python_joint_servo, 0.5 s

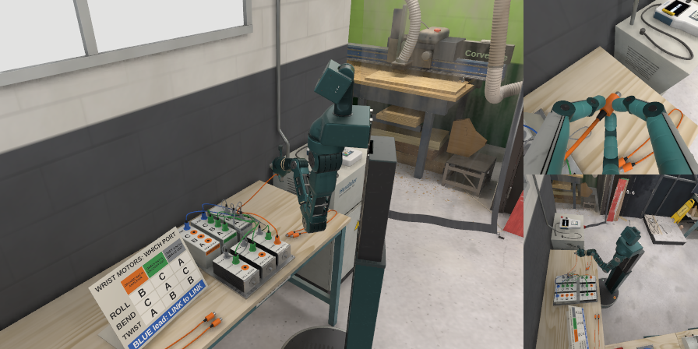R joints 62 7 129 28 -68 119, 334 -410 292, 24 -68 -69, -93 4 -36, 15, tips 0 -18 152, 10 6 149, -16 9 152. Torso joints 783. Base. Camera -25 1326 1252, 22 -85 -48, -97 -24 -2
arm.servo_j([1.082, 0.120, 2.252, 0.489, -1.181, 2.082])
arm.gripper.move(0.015)
arm.move_thumb(0.000, -0.018, 0.152)
arm.move_index(0.010, 0.006, 0.149)
arm.move_middle(-0.016, 0.009, 0.152)
torso.move(0.783)
base.move(0.000, 0.000, 0.000)

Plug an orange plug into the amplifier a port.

arm.servo_j([1.048, 0.124, 2.382, 0.597, -1.249, 2.214])
arm.gripper.move(0.001)
arm.move_thumb(0.000, -0.011, 0.150)
arm.move_index(0.010, 0.005, 0.148)
arm.move_middle(-0.009, 0.003, 0.148)
